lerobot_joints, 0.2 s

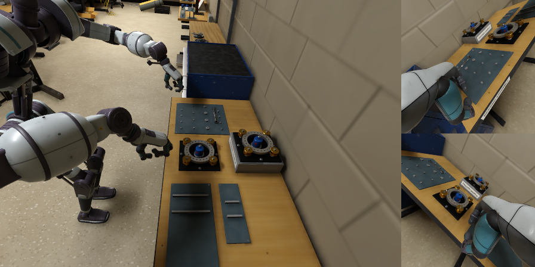R joints 87 81 -81 133 48 -53 49, 558 -303 942, 0 0 -100, 97 26 0, 13, tips 24 35 133, 26 81 136, 9 54 93. L joints 46 67 -35 123 54 -59 22, 604 294 904, 0 0 -100, -91 42 0, 9, tips 24 -37 133, 27 -79 135, 8 -54 93. Torso joints 482. Base. Camera 655 -836 1554, 10 74 -66, 99 -6 8
{"right_j1.pos": 86.7, "right_j2.pos": 80.9, "right_j3.pos": -80.9, "right_j4.pos": 133.0, "right_j5.pos": 47.9, "right_j6.pos": -53.4, "right_j7.pos": 49.3, "right_grip.pos": 11, "right_thumb_x.pos": 24.1, "right_thumb_y.pos": 34.7, "right_thumb_z.pos": 133.2, "right_index_x.pos": 25.9, "right_index_y.pos": 81.3, "right_index_z.pos": 135.5, "right_middle_x.pos": 8.9, "right_middle_y.pos": 54.5, "right_middle_z.pos": 92.9, "left_j1.pos": 46.2, "left_j2.pos": 67.4, "left_j3.pos": -35.1, "left_j4.pos": 123.5, "left_j5.pos": 54.1, "left_j6.pos": -58.6, "left_j7.pos": 22.5, "left_grip.pos": 8, "left_thumb_x.pos": 24.2, "left_thumb_y.pos": -37.3, "left_thumb_z.pos": 133.0, "left_index_x.pos": 26.6, "left_index_y.pos": -79.2, "left_index_z.pos": 135.2, "left_middle_x.pos": 8.2, "left_middle_y.pos": -54.3, "left_middle_z.pos": 93.1, "t1.pos": 481.9, "forward.pos": 0.0, "left.pos": 0.0, "turn_left.pos": 0.0}

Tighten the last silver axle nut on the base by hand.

{"done": true}
